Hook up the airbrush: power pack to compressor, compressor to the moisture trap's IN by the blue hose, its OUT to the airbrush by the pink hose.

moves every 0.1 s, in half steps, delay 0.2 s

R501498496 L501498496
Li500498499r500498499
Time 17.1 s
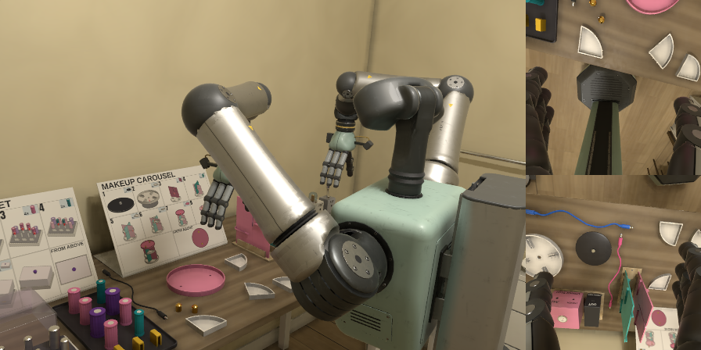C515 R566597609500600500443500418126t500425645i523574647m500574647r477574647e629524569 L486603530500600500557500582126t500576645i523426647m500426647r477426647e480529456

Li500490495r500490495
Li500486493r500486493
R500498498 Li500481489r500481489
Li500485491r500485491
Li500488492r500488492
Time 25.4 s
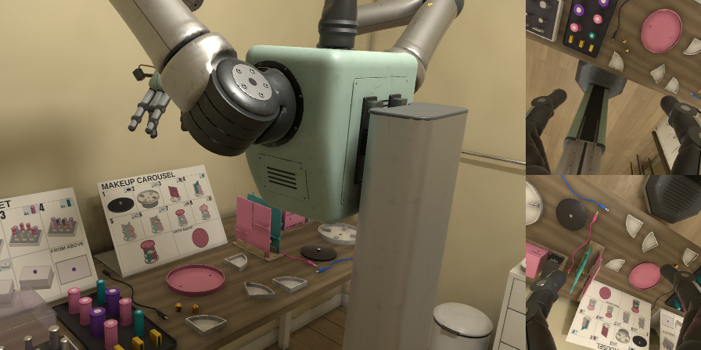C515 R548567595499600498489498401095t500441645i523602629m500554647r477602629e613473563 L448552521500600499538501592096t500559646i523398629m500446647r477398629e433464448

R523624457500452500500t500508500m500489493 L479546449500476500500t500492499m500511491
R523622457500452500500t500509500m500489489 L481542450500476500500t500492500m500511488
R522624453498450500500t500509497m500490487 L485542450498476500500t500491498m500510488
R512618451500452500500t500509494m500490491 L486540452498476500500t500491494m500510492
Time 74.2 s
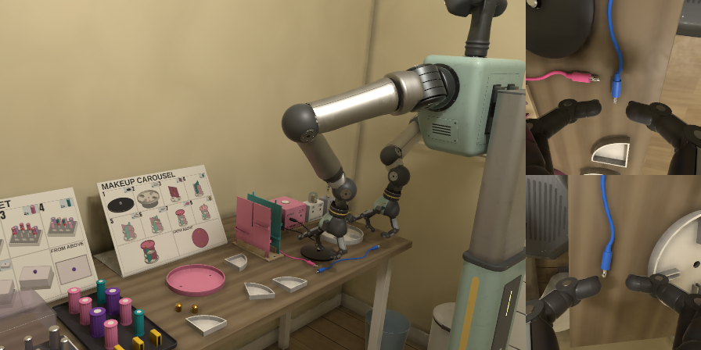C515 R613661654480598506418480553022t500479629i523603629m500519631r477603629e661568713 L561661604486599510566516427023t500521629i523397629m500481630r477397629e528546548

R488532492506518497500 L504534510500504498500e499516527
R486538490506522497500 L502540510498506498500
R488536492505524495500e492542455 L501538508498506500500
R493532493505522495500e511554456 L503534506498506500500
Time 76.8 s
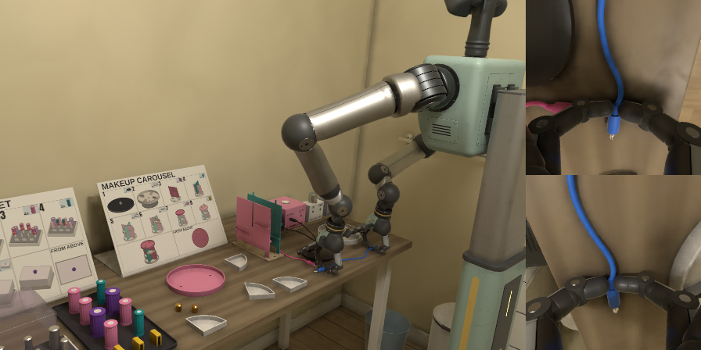C515 R610676652490598517434481572002t500487629i523601630m500507630r477601630e660585697 L561676607489599509562514423003t500513629i523399631m500493631r477399630e528554556

R502470500500486500500t500506497i500494505m500489494r500494505 L504468497500514500500i500506505r500506505
R504466499500482500500t500504498i500493505m500493496r500493505 L502466498500518500500i500507505r500507505
R502466500500482500500i500493504r500493504 L502468500500518500500i500507504r500507504
R502478502i500493504r500493504 L502480500500512500500t500490494i500507504r500507504
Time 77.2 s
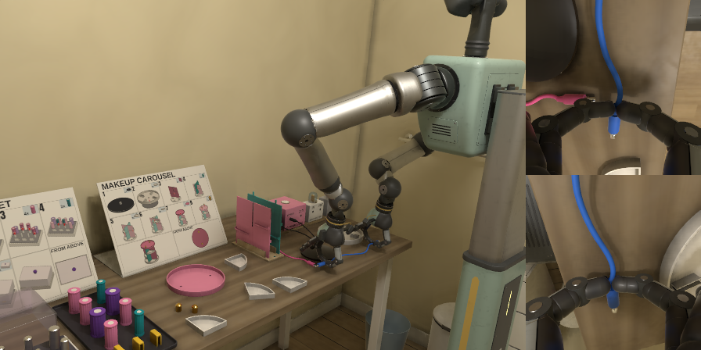C515 R610670652488598516429481567001t500488629i523594636m500506630r477594636e660583698 L561670606489599510556514418001t500512629i523406636m500494630r477406636e528551554

R502492500502496500500i500493504r500493504 Li500507504r500507504
Ri500493504r500493504 Li500507504r500507504
R504500499500500500500i500493504r500493504 Li500507504r500507504
hold
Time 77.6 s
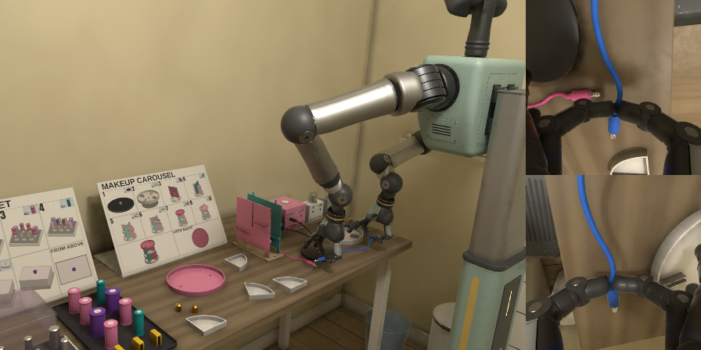C515 R609666652487598516424480562001t500488629i523585642m500507630r477585642e659582700 L561667606490599511550514414000t500512629i523415641m500494630r477415641e527548551

R502496502 L502494502
R501480506500496500500 L502480514498512500500
R500464514500492500500e492474522 L501464530496524501500e489484528
R500454524498488502500e488456539 L500452549496536501500e486478545
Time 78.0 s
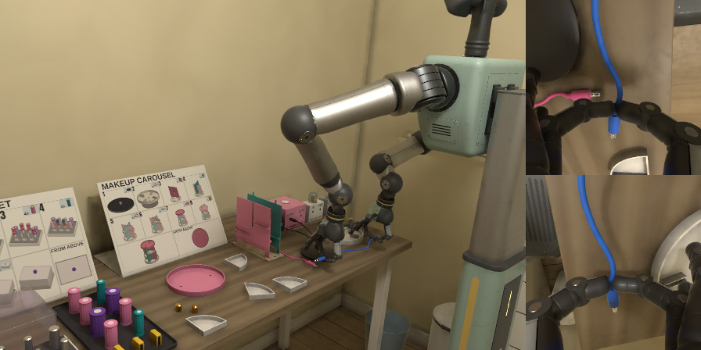C515 R610666652487598515424480562001t500488629i523579645m500507630r477579645e659582700 L561666606491599510549514414000t500512629i523420645m500494630r477420645e527548551

R504452534498486500500e490444546 L499450563494546501500
R508458547500486500500e495434552 L504460582494550501500
R508468559502484500500e506426560 L507474600494550501500
R509484565500482500500e522434557 L512492605494550501500
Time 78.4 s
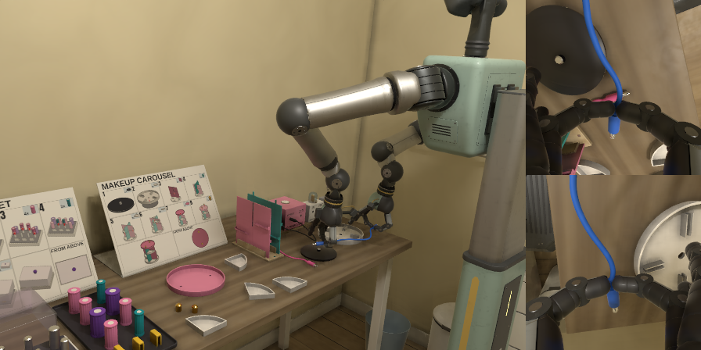C515 R610656658485598513419480555001t500488629i523579645m500507630r477579645e658574707 L560656618493599510521511403000t500512629i523421645m500494630r477421645e525544560

R508494568500482500500t500505497i500499500m500492495r500499500e541454552 L515500607494550501500
R508494570500482500500t500506497m500490494e552466544 L516502605494550503500
R510492569500484500500t500507496m500489493e560472540 L515498607494550503500
R515490573498484500500t500508495m500487492e571480536 L516500605494550503500
